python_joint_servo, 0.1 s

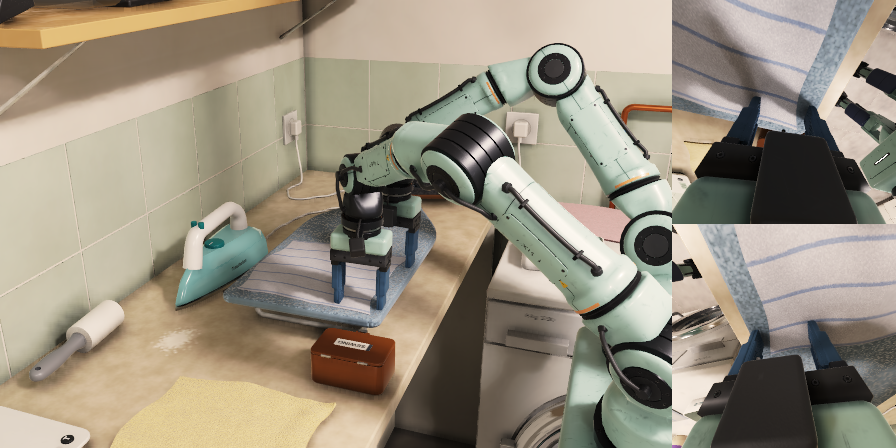R joints 9 26 9 94 -29 57 -74, 440 -242 81, 3 0 -100, 100 -5 2, 65. L joints -23 47 12 80 -33 65 -38, 439 -58 81, 3 0 -100, -100 -7 -3, 64. Torso joints 338. Camera 64 986 654, 35 -86 -37, -93 -37 -1
right.servo_j([0.159, 0.460, 0.157, 1.647, -0.499, 0.987, -1.296])
right.gripper.move(0.065)
left.servo_j([-0.403, 0.823, 0.218, 1.388, -0.572, 1.126, -0.656])
left.gripper.move(0.064)
torso.move(0.338)

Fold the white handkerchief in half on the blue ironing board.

right.servo_j([0.159, 0.458, 0.154, 1.662, -0.504, 0.973, -1.290])
right.gripper.move(0.058)
left.servo_j([-0.402, 0.823, 0.217, 1.398, -0.574, 1.117, -0.652])
left.gripper.move(0.058)
